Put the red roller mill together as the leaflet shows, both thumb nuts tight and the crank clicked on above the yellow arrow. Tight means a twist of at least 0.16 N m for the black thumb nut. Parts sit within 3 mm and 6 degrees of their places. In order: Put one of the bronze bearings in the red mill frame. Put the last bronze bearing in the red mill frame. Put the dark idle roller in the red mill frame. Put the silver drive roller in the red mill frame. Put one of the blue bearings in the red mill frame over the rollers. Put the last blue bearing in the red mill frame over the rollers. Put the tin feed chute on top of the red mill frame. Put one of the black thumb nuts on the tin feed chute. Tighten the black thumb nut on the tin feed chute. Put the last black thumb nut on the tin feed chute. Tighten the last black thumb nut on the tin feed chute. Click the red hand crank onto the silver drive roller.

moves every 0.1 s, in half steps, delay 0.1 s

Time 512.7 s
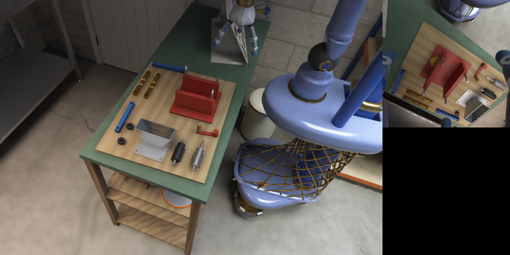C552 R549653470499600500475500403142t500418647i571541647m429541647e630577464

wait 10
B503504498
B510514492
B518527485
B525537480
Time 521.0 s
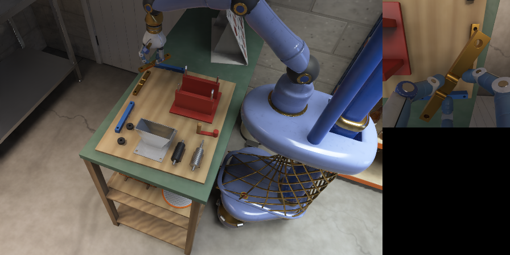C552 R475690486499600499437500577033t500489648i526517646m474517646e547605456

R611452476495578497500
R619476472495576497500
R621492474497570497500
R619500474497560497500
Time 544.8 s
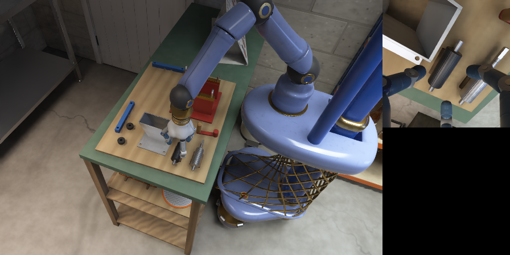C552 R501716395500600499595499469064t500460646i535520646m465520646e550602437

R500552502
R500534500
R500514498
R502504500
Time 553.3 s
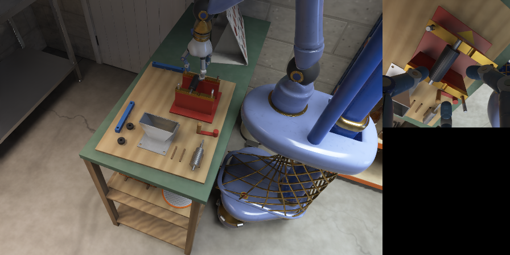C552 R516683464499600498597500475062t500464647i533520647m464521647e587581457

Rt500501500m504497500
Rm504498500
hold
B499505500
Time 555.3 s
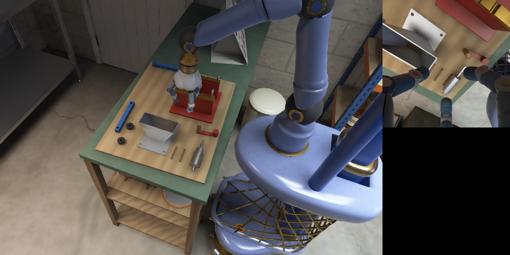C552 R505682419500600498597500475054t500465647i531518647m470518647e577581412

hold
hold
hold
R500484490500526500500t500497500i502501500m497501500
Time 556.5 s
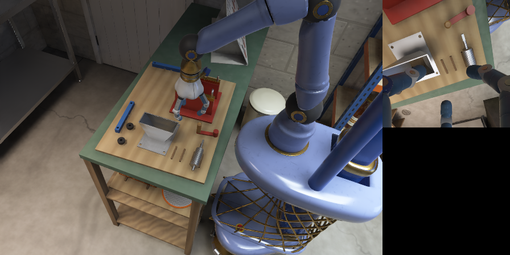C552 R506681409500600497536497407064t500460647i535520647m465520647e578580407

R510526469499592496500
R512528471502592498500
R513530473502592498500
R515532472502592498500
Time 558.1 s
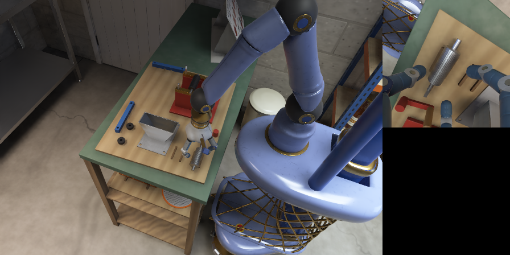C552 R516712391500600500405500530064t500460647i535520647m465520647e564584401

R504528499
R506556499
R502562500
R502552500
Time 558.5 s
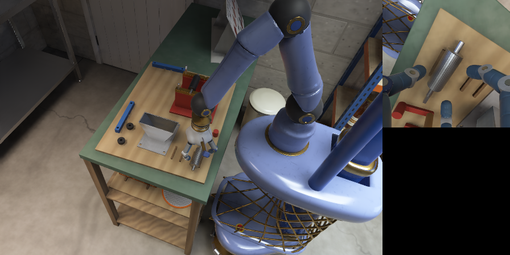C552 R517718391500600500405500530064t500460647i535520647m465520647e559586400

R502532500
R500514500
R500504500
hold
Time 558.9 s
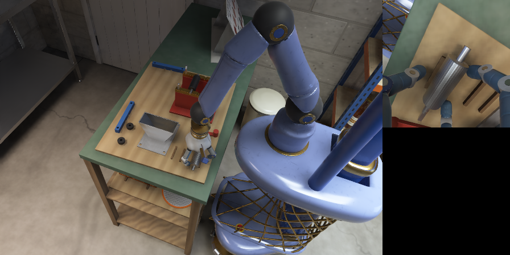C552 R517726391500600500405500530064t500460647i535520647m465520647e552590399

hold
Rt500513501i491495500m509495500
Rt500509503
Rt500510503
Rt500513500i493495499m507495499
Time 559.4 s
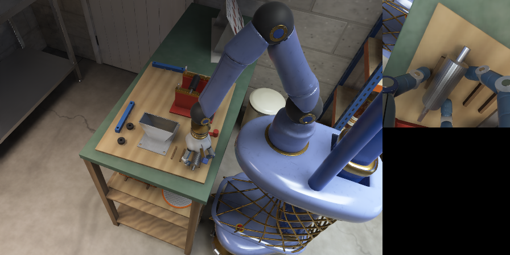C552 R517726391500600500405500530051t500468648i530518647m470518647e552590399

Rt500516498i490493498m509493498
Rt500518497i488491497m511491497
Rt500518496i487489496m513488495
Rt500520494i487488495m512486495
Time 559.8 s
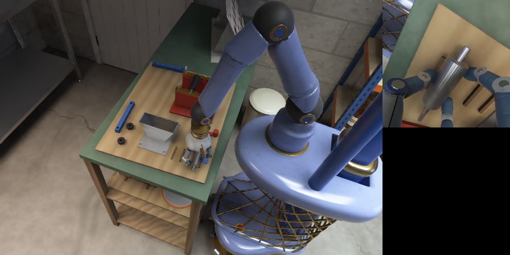C552 R517726390500600500405500530047t500475650i529519648m471519648e553590399

Ri488486495m511485495
Ri489485495m510483495
R498504502502500502500
hold
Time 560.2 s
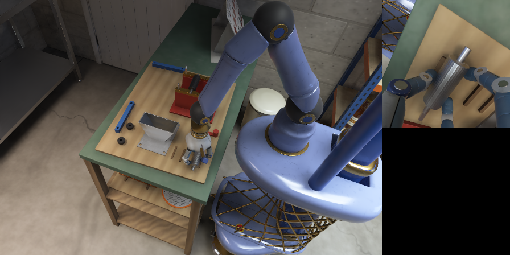C552 R517725390501600500405501530046t500476651i529519648m471519648e553590400

hold
R500500502
R498490502
R499466504500500502500
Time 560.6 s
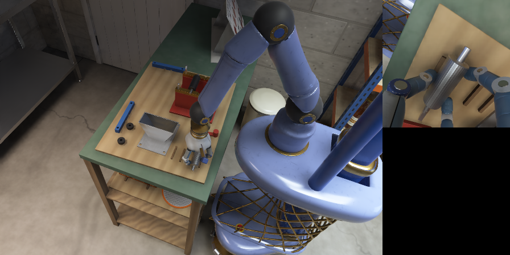C552 R517725390501600500405501530046t500476651i529518648m471518648e553590399

R498440511498500502500
R493412536497500505500
R487400564496500509500
R484404587492500512500
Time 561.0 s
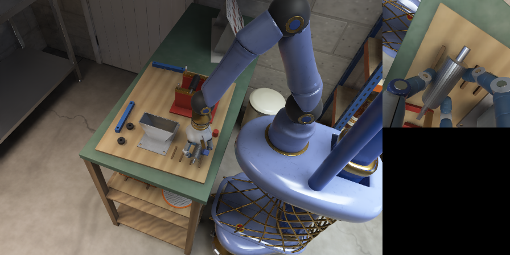C552 R516714394498600499405499530043t500475652i527517648m472516648e563584402

R486414599493500516500
R490422608498500519500
R498428615500500520500
R507440619505502522500
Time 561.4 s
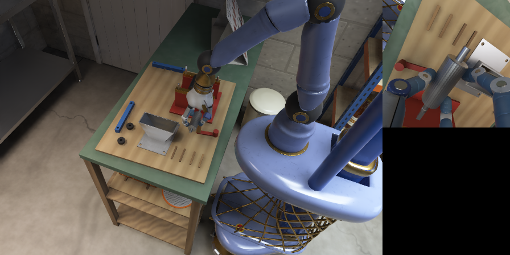C552 R513695415486599495405488530043t500474652i526517648m472516648e581579406

R514450622509502525500
R526462621514500526500
R536474621518502525500
R542496612521502520500
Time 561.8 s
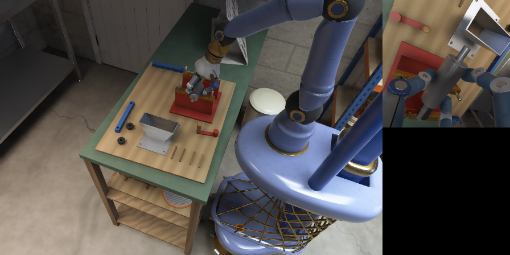C552 R516684441468595500409470530043t500474652i526517648m472515648e591577405

R543518595522502516500
R529538561515502511500
R514548526507502505500
R501538506504502499500
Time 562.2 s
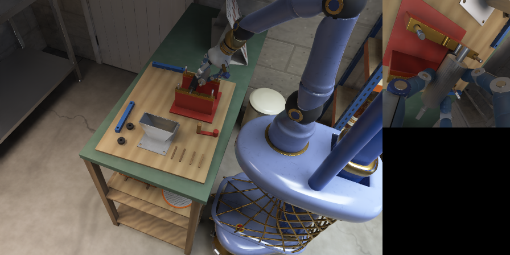C552 R523687462456589512415455526042t500474652i526516647m473515648e591578408

R496522499
R496512499
R496510499
hold
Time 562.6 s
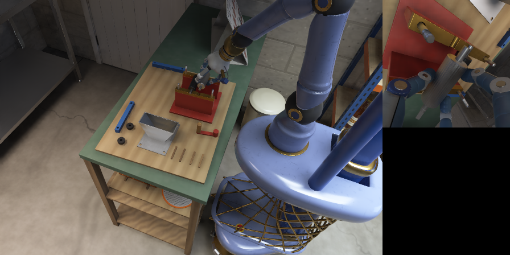C552 R523693463457589514415454526042t500474652i526516647m473515648e587578412

hold
hold
hold
hold
R500500500502498500500
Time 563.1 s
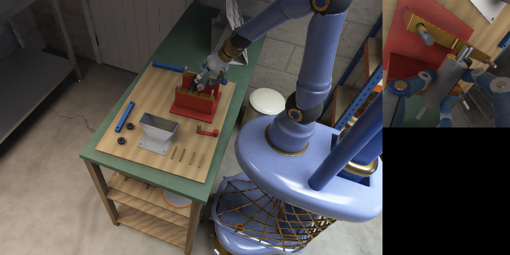C552 R523694463457589514415454526042t500474652i526516647m473515648e587579412

R500504498
R502506498502496500500
R502506498502496500500
R502508498
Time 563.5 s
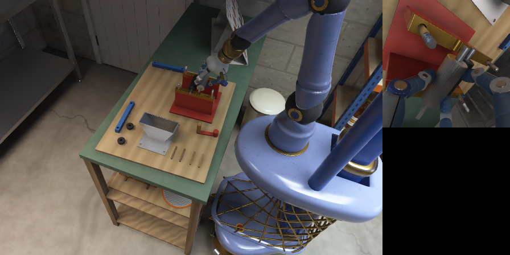C552 R522695463457589514414454524042t500474652i526516647m473515648e586579413

R502508500
R502506500
R502506500
R502506500
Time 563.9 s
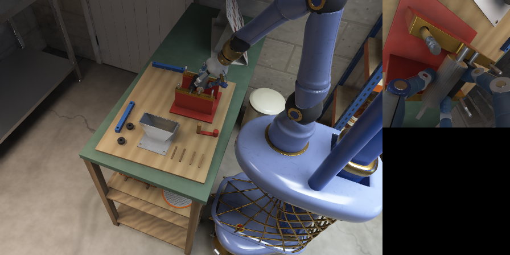C552 R522697462457589514414454523042t500474652i526516647m473515648e585579414

R500506500
hold
R500496500
R500496500
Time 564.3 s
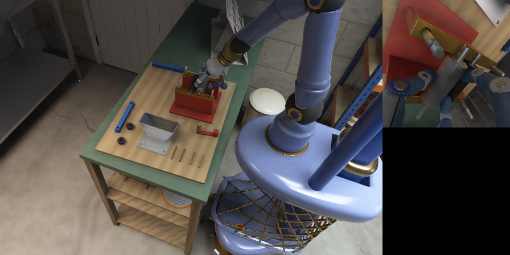C552 R523698462457589514414454523042t500474652i525516647m473515648e584579415

hold
hold
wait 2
R502500498t500516495i501499499m501500499
R502498498t500506499i500499500m501500500
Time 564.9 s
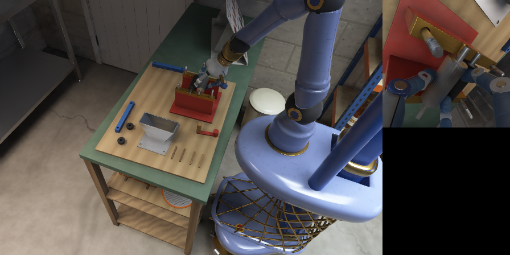C552 R522698462457589514414454523042t500474652i525516647m473515648e584579415

R502496498t500499500i501500500m500499500
R502494500t500498500m499498500
R504492499t500498499i501500500m498499500
R504492499t500497499i502501500m497501500
